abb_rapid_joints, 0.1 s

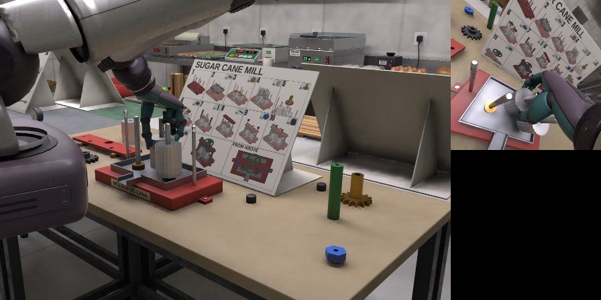R joints 2 72 73 107 -116 74 102, 450 345 113, 1 -1 -100, 98 18 0, 52, tips 15 11 124, 24 78 126, 6 79 126, -10 43 56, -22 42 51. Torso joints 783. Base. Camera -14 -616 391, 53 80 -28, 83 -55 1
MoveAbsJ [2.3,72.4,73.1,107.1,-116.4,73.6,102.4], vmax, fine, tool0;
g_MoveTo 51.9;
Set_thumb [15.0,11.3,124.5];
Set_index [24.3,77.7,125.5];
Set_middle [6.3,78.7,125.9];
Set_ring [-9.8,42.7,56.2];
Set_little [-21.8,41.7,51.0];
Set_torso [782.7];
Set_base [0.0,0.0,0.0];

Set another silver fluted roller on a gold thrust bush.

MoveAbsJ [2.3,72.5,73.0,107.1,-116.5,73.5,102.4], vmax, fine, tool0;
g_MoveTo 59.0;
Set_thumb [14.9,7.3,124.5];
Set_index [24.3,82.7,125.5];
Set_middle [6.3,83.7,125.9];
Set_ring [-9.9,42.5,56.0];
Set_little [-21.3,41.3,51.3];
